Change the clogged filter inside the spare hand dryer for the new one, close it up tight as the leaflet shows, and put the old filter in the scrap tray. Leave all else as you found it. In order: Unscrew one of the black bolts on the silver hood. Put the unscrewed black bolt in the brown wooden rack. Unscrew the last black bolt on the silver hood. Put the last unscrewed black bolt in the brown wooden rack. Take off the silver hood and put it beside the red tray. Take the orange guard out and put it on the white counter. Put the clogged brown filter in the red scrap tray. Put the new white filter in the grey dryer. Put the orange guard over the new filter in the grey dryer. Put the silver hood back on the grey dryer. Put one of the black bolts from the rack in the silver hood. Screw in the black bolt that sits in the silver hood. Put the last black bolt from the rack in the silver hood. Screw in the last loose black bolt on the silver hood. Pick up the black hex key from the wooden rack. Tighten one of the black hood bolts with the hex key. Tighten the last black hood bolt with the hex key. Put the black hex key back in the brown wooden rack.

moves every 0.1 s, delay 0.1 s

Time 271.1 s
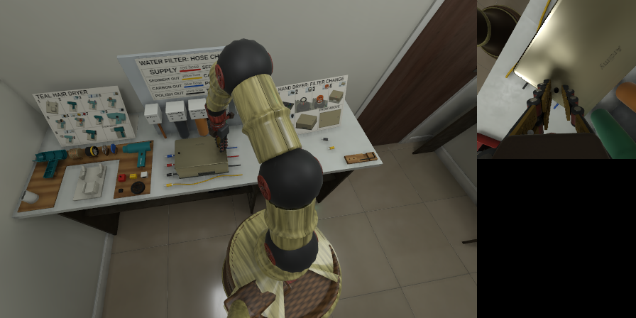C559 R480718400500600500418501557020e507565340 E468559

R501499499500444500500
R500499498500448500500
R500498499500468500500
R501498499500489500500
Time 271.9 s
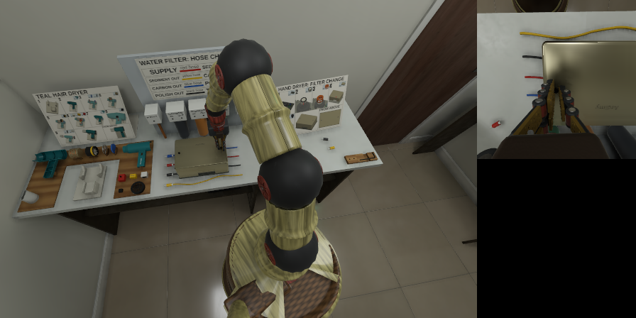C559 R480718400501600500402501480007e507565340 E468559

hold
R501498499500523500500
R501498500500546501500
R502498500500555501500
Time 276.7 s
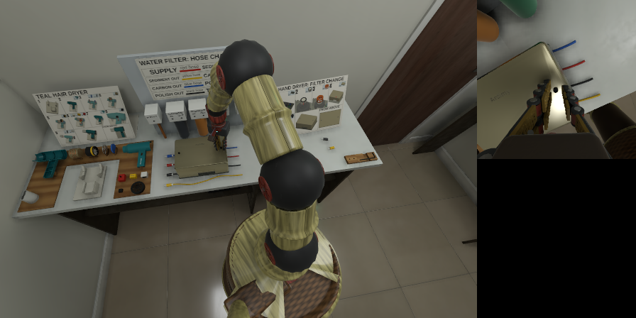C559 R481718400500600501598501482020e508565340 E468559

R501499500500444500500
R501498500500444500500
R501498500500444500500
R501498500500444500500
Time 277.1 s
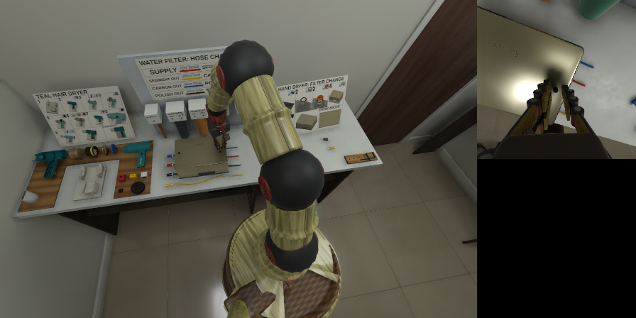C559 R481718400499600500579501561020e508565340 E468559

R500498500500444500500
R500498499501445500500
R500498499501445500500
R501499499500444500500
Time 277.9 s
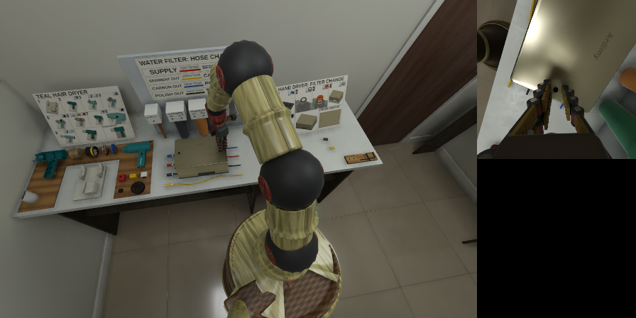C559 R480718401500600499440500580020e507565340 E468559

R501498498500444500480
R501499498500445500500
R501499499500448501500
R501499499500467501500
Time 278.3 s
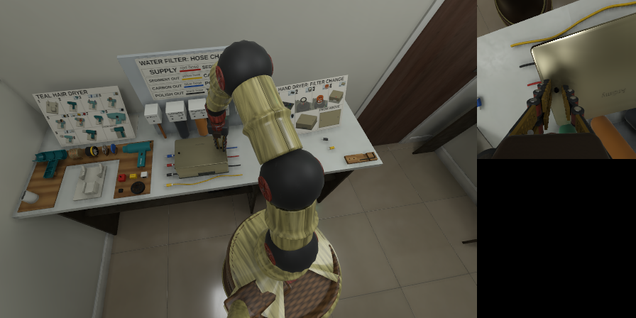C559 R480718400501600499400501499020e507565340 E468559

hold
hold
hold
hold
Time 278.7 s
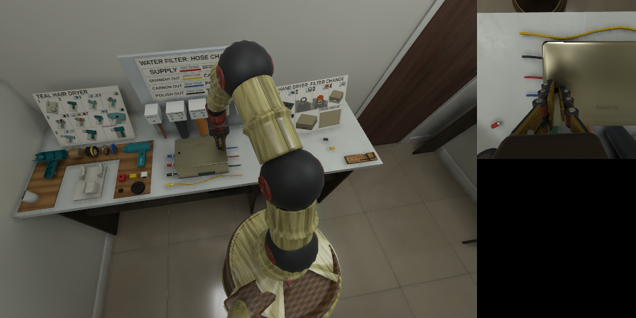C559 R480718400500600499402500480007e508565340 E468559

hold
R502498500500523500500
R502498500500546499500
R502497500500555499500
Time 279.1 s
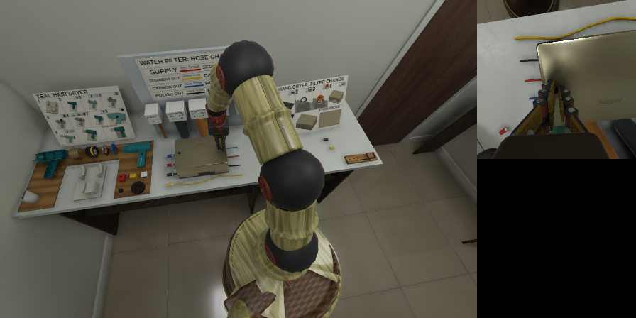C559 R480718400500600499400500502006e508565340 E468559

R502497500500556500500
R502497500500557500500
R502497500500557500500
R502497500500557500500
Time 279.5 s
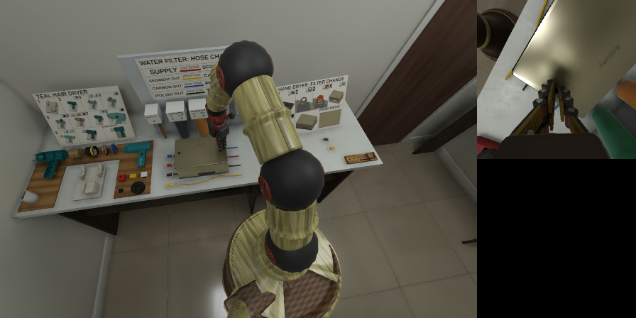C559 R480718400500600499427500568006e508565340 E468559

R502497500500557500500
R502497500500557500500
R502497499500556500500
R502497499500556500500
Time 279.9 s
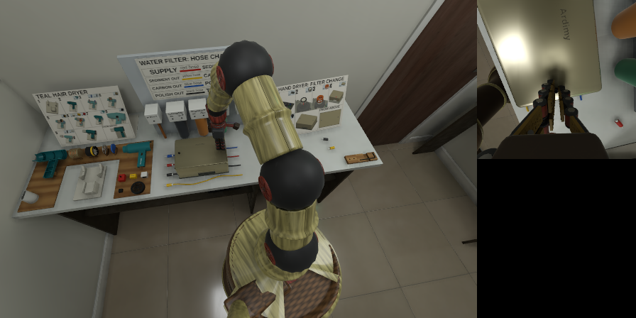C559 R481718400499600500502500600006e508565340 E468559

R502497499500556500500
R502497499500556500500
R502497498500556500500
R502497498500555500500
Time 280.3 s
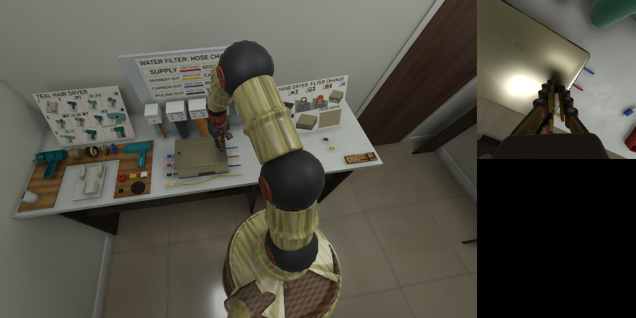C559 R481718400499600500582500557006e508565340 E468559

R502497498500555500500
R502497498499556500500
R502497498499556500500
R501497498500556500500
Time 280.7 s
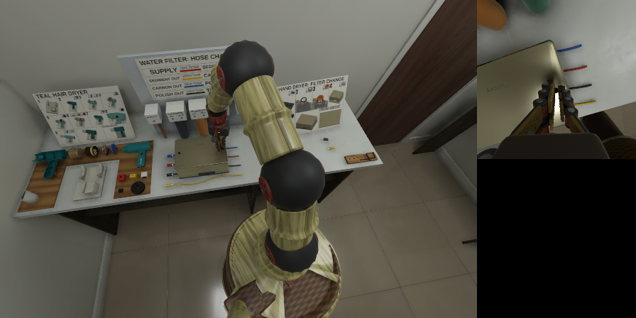C559 R481718399500600500597501478006e508565339 E468559

R501497498500556500500
R501497499500556500500
R501497499500556500500
R501496499500556500500
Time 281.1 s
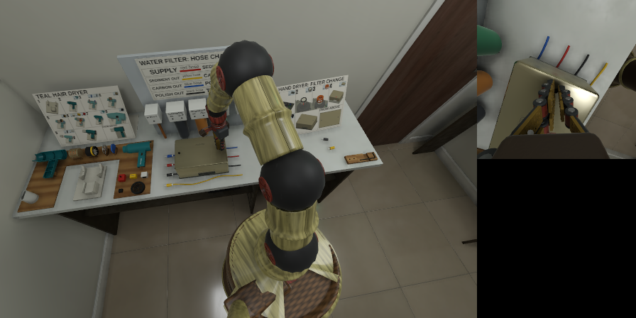C559 R481719399500600501558501418006e508565339 E468559

R501496499500556500500
R501496499500556500500
R501496499500556500500
R501496499500556500500
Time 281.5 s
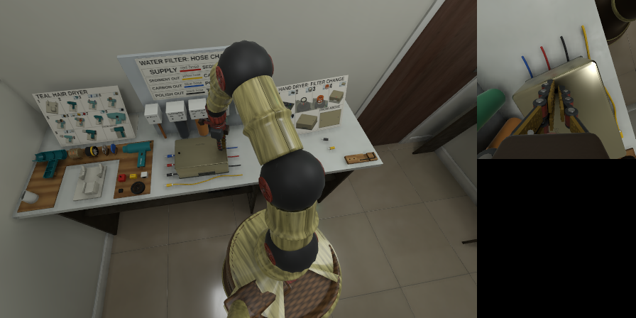C559 R481719399501600500468501405006e508565339 E468559

R501497499500552500514
R501496499500532500500
R501496499500512500500
hold
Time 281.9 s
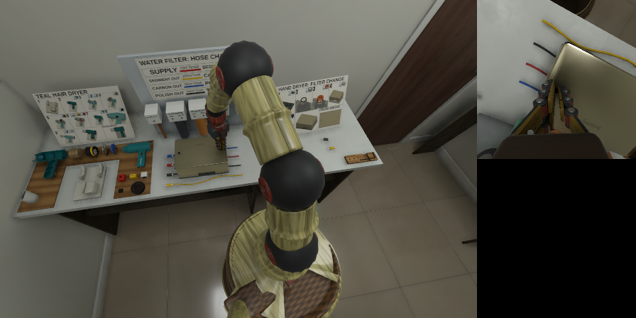C559 R480719399501600500420501440006e508565339 E468559

hold
hold
R501500499500495500500
R501500500500476500500
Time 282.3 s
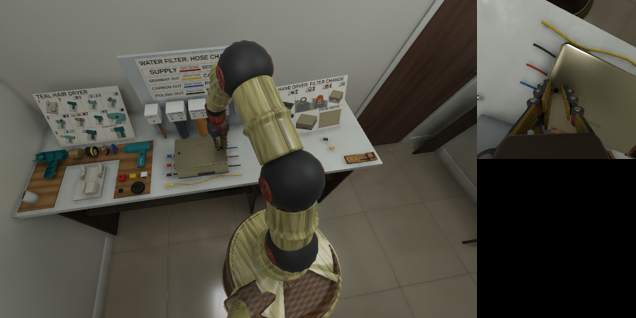C559 R480718400501600500419501441020e507565340 E468559

R501499499500456500500
R501499498500446500500
R502498498500445500500
R502498499500444500500
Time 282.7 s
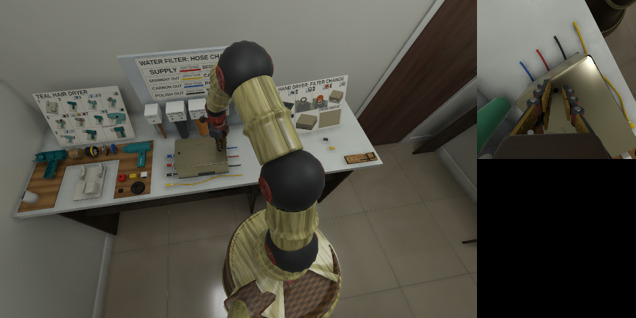C559 R480718399501600500472501404020e508565339 E468559

R502498499500444500500
R502499499500444500500
R502498500500444500500
R501498500500444500500
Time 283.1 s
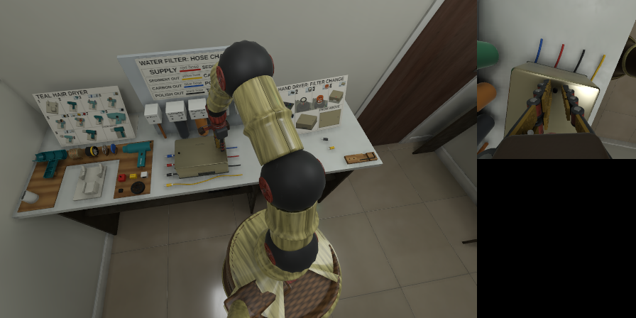C559 R481718399500600501553501415020e508565339 E468559

R501498500500445500500
R501499499500445500500
R502499500500444500500
R501499500500444500500
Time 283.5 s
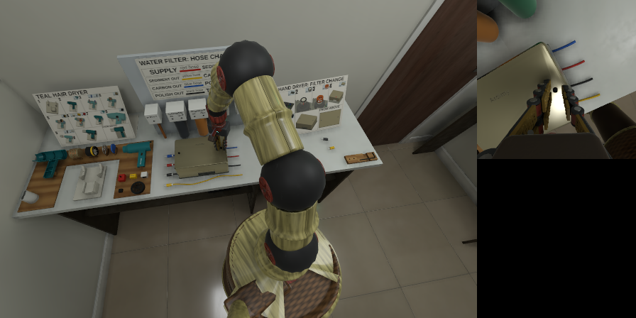C559 R481718400499600501598501481020e508565340 E468559

R500498500500444500500
R500498499500444500500
R500498500500444500500
R500498500500444500500
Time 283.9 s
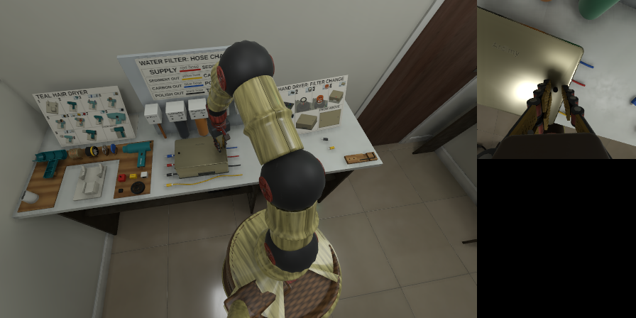C559 R481718400499600500579501561020e508565340 E468559

R500498500500444500500
R500498499501444500500
R500499499501445500500
R500499499500445500500
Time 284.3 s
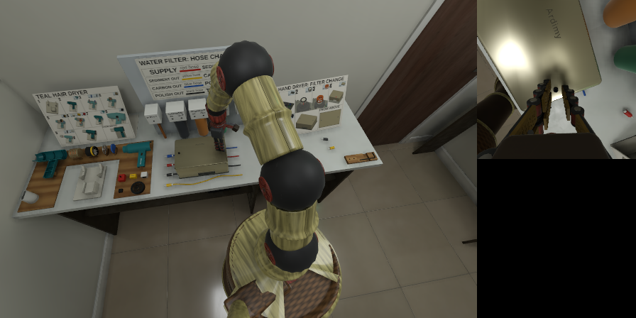C559 R481718400500600500508500600020e508565340 E468559

R500499499500444500500
R500498499500444500500
R501498499500444500500
R501498499500444500500
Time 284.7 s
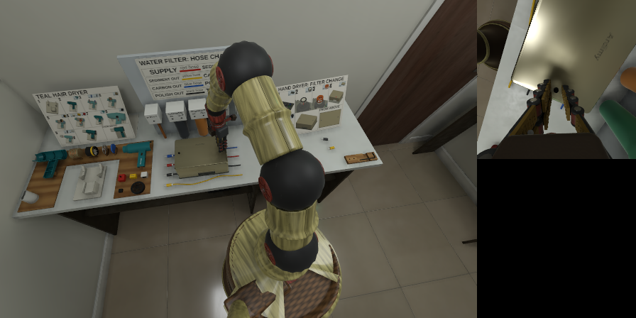C559 R480718400500600499432501573020e507566340 E468559

R501498498500444500480
R500499498500444501500
R501499498500448501500
R501499499500468500500
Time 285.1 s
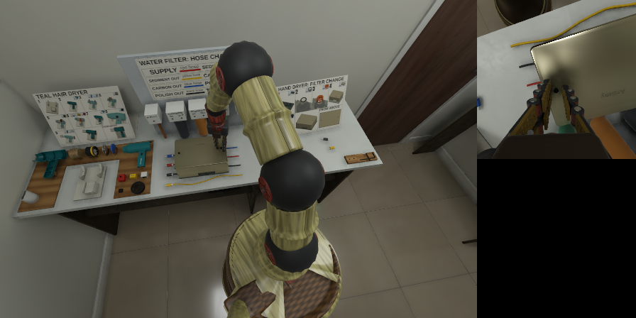C559 R480718400500600499400500508020e508565340 E468559

R501499499501489500500
hold
R502499499500500500500
hold
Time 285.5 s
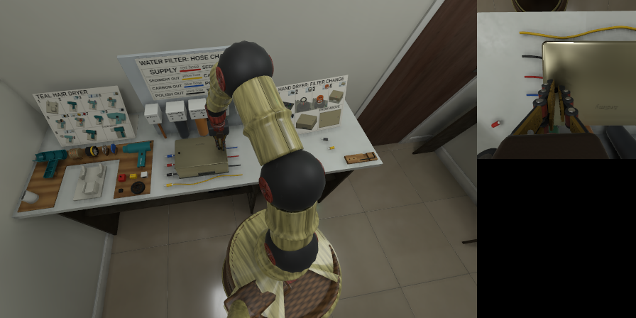C559 R480718400500600500402500480005e508565339 E468559

hold
R502499499500524500500
R502498499500547500500
R502498500500555500500
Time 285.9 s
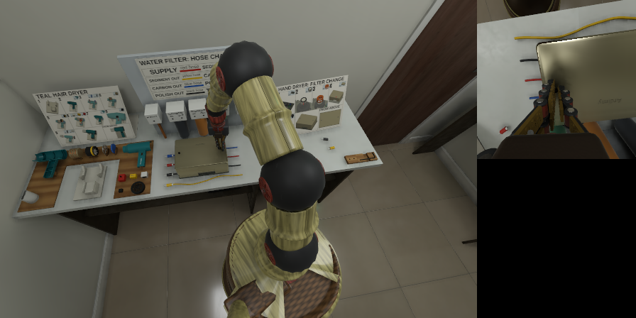C559 R480718400500600500400500503004e508565340 E468559

R502498500499556500500
R502498499499557500500
R502498499500557500500
R502498499500556500500
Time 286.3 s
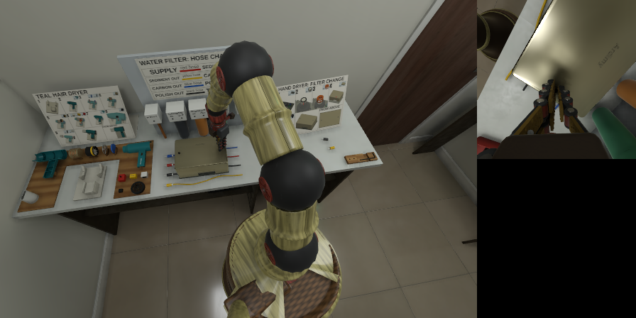C559 R480718400500600499427500569004e508565340 E468559

R502498499500555500500
R503498499500556500500
R503498498500556500500
R503498498499556500500
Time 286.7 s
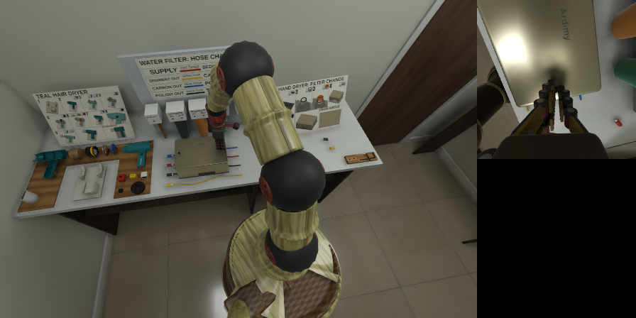C559 R481718400500600500502500600004e508565339 E468559

R503498498499556500500
R503498498500556500500
R502498498500555500500
R502498498500555500500
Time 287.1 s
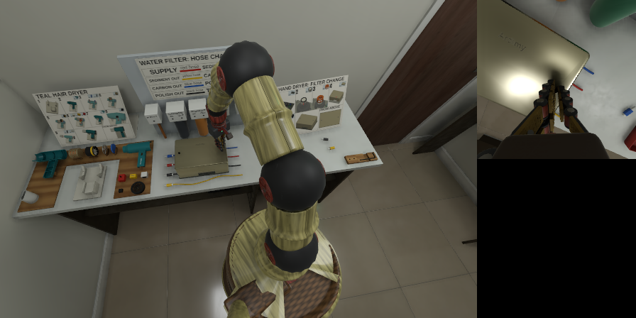C559 R481718400500600500582500557004e508565339 E468559

R502498498500556500500
R502498498500556500500
R501498498500556500500
R501498498500556500500
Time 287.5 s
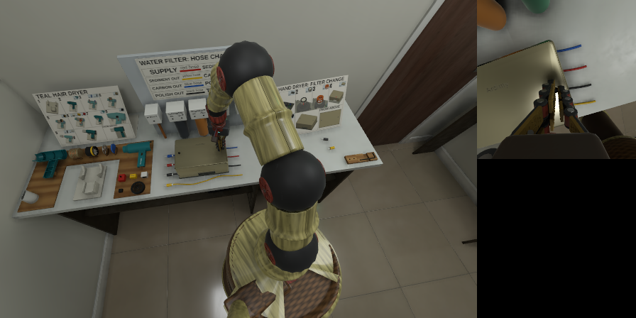C559 R481718400500600501599500488004e508565339 E468559

R501498498500556501500
R501498498500556501500
R501498499500556500500
R501498499499556500500
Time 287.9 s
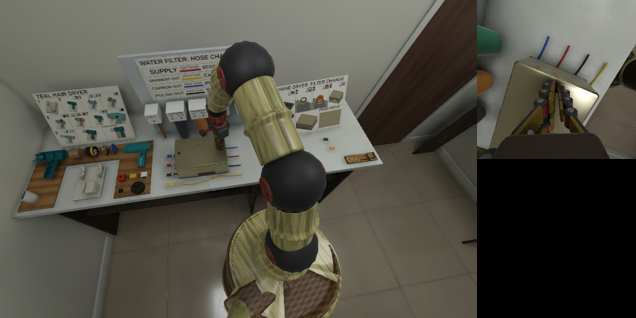C559 R481718399500600501549501413004e508565339 E468559

R501498499500556500500
R501498499500556500500
R501498499500555500500
R501498499499556500500
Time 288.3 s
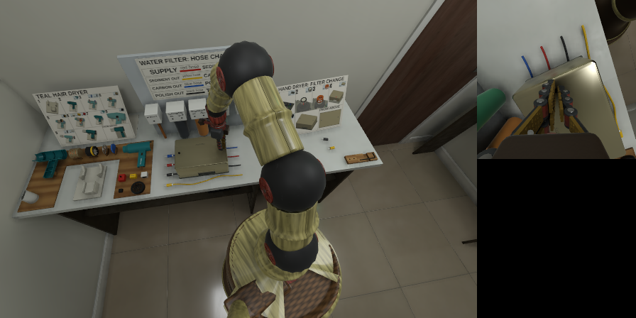C559 R480718399500600501468501405004e508565339 E468559

R501498499499552500514
R501498499500533500500
hold
R502498499
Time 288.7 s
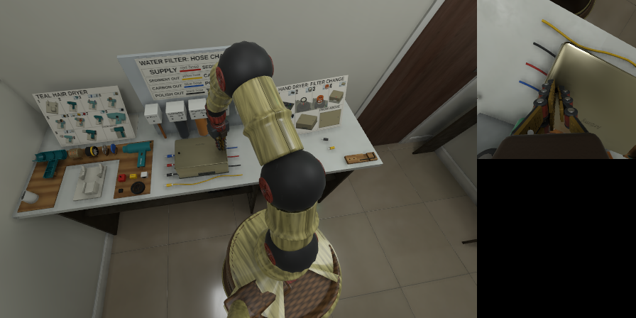C559 R480718400500600500421500439005e508565339 E468559

hold
hold
R500499500500500500500
hold
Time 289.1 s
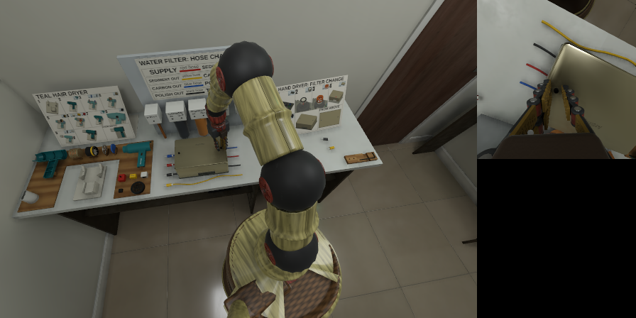C559 R480718400500600500420500440020e508565339 E468559

hold
hold
R501498499
hold
R501497499
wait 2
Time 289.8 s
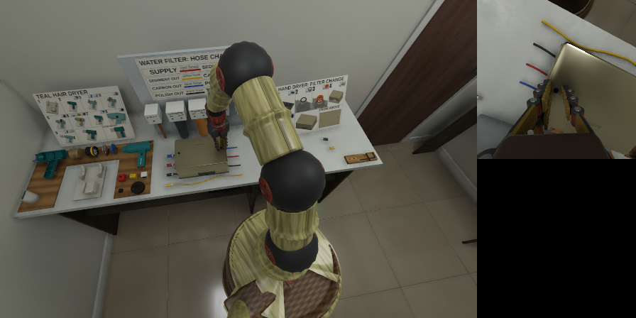C559 R480718400501600500420500440020e508565339 E468559

hold
R500498499
R500496499
R501493499
R504491499500498500510
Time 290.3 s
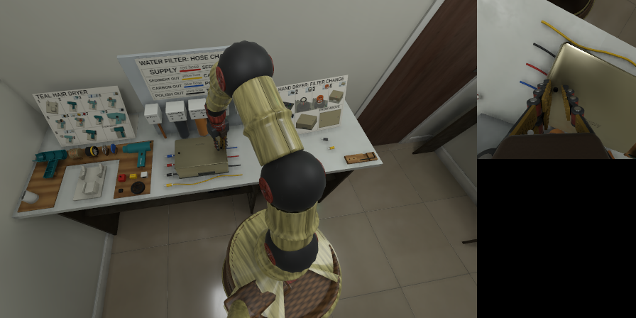C559 R480717400501600500420500440020e508565339 E468559

R513490499500493500500
R524489499500487500500
R538489499500478500500
R549489498500471500500
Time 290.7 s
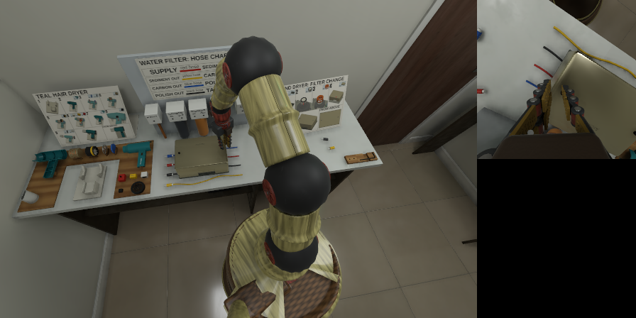C559 R487713400501600500429501429020e511562337 E468559

R558492499500466500500
R564494500500463500500
R566497500500461499500
R565498500500461499500
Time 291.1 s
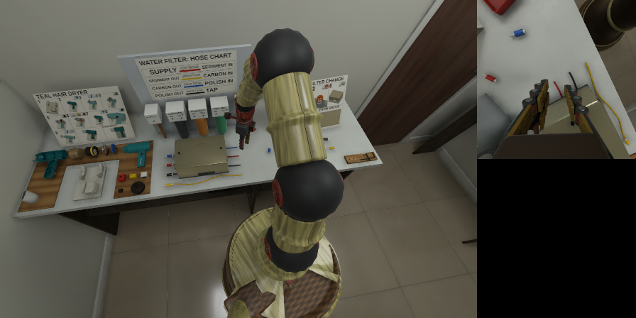C559 R512711400499600501474500404030e524558336 E468559

R564499499500461499500
R564499498500461499500
R565500497500461498500
R566500497500461498500
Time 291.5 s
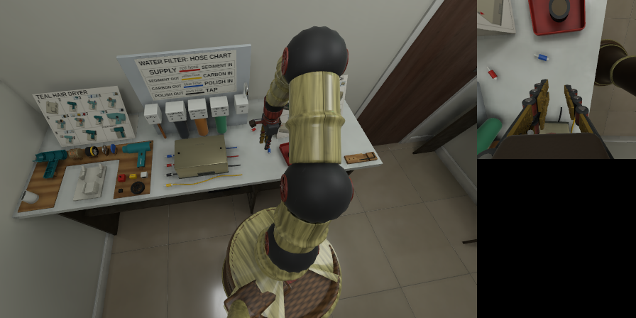C559 R540711400499600500531501405030e537557336 E468559

R565500497500461499500
R564500498500461499500
R564498498501461499500
R564496499501461498500
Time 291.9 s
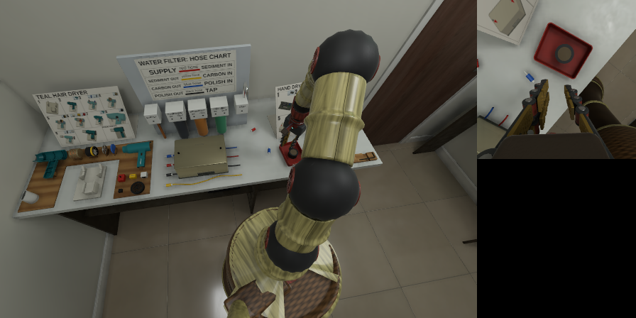C559 R564712400498600500574501432030e551559337 E468559

R565496499500461498500
R565498498500461498500
R564500498500461499500
R564500498500461499500
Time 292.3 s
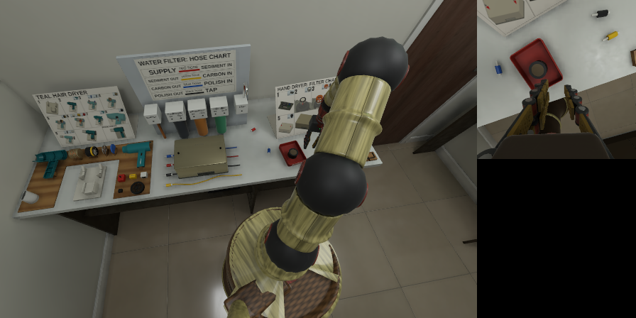C559 R595711400498600500600502491030e565562337 E468559

R563500498501461498500
R563500498501461498500
R563498499500461499500
R563498499500461499500
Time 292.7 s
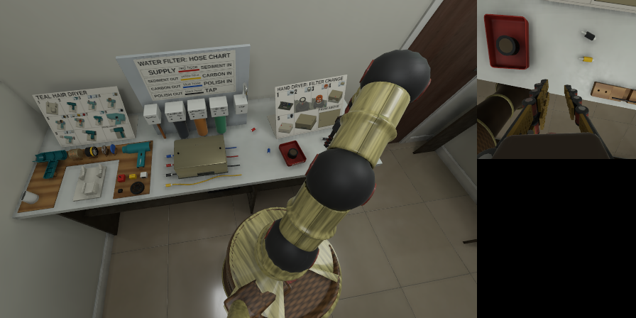C559 R622712400498600500588501547030e579567337 E468559

R564498497501461499500
R564499496501461498500
R563500497501462498500
R560504498500464499500
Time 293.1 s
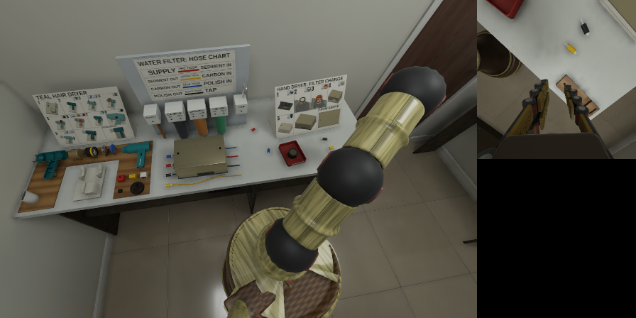C559 R650712400499600500548501588030e593576337 E468559

R556512498500466499500
R551520499501469499500
R541526500501475499500
R532529500501481498500
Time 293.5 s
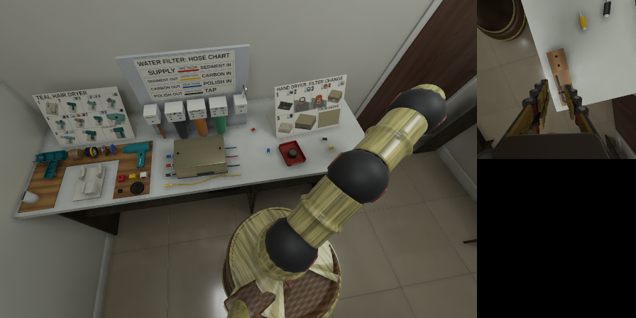C559 R673719400498600499501501600030e606591338 E468559

R520528499501487498500
R511523498501492498500
R503516498
R500509499500499499500
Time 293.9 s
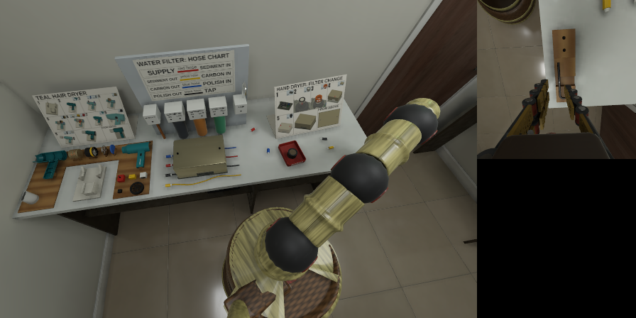C559 R681731399499600499484500599030e612604339 E468559

R500503500
hold
hold
hold
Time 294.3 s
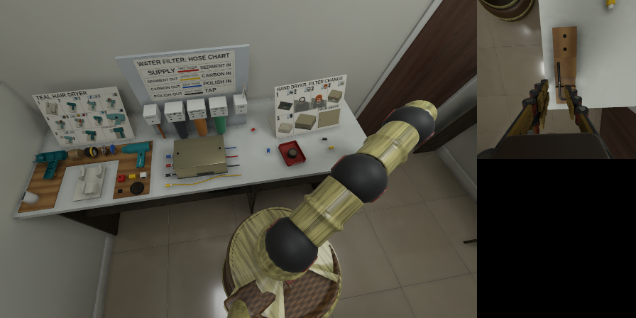C559 R681733400500600499483501599030e613607340 E468559

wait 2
R498499498
R497499498
hold
R499497499
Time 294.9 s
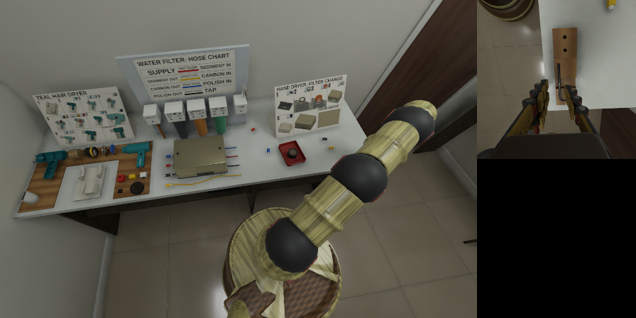C559 R680733400500600499483501599030e613606340 E468559

hold
hold
R500503498
R500508498
